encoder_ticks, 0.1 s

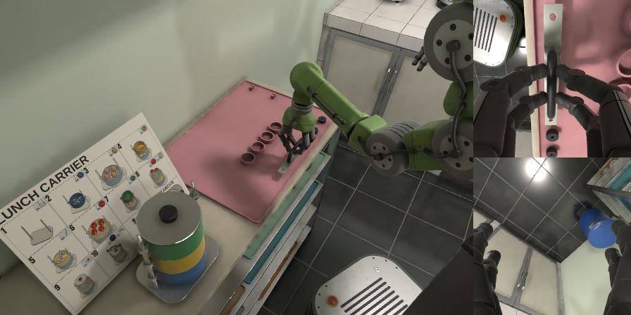R joints 32 -24 76 59 123 144 27, 409 -398 200, 0 0 -100, 42 91 0, 126, tips 18 -74 147, 18 74 147, -18 74 147, -18 -74 147. L joints -2 -27 61 63 140 118 -13, 435 184 81, 0 0 -100, 91 42 0, 6, tips 18 10 146, 18 -11 146, -18 -11 146, -18 11 146. Torso joints 840. Base. Camera -148 760 859, 59 -37 -72, -53 -85 0
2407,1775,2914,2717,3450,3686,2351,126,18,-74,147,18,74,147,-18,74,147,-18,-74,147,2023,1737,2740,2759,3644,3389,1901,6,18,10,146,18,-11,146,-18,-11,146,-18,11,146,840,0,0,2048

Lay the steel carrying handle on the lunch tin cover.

2407,1775,2913,2716,3450,3686,2351,126,18,-74,147,18,74,147,-18,74,147,-18,-74,147,2025,1734,2760,2758,3628,3418,1883,0,18,-6,138,18,11,134,-18,12,134,-18,-13,134,840,0,0,2048
